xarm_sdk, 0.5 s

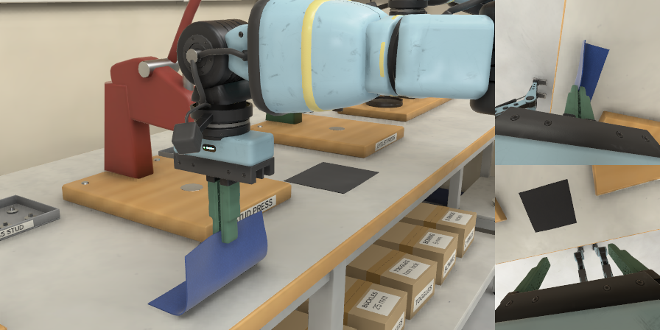R 429 53 186, 0 0 -100, 0 -100 0, 110. L 430 605 78, -1 -1 -100, 100 0 -1, 2. Camera 47 1095 343, 56 -78 -28, -82 -58 0
right.set_servo_cartesian([428.6, 52.7, 186.1, 180.0, -0.1, 0.1])
right.set_gripper_position(850)
left.set_servo_cartesian([429.5, 604.5, 78.2, -179.4, 0.4, 90.3])
left.set_gripper_position(14)

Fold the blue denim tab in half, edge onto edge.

right.set_servo_cartesian([428.8, 52.6, 186.0, 180.0, 0.0, 0.0])
left.set_servo_cartesian([470.6, 608.5, 75.8, -155.5, -0.5, 90.5])
left.set_gripper_position(0)
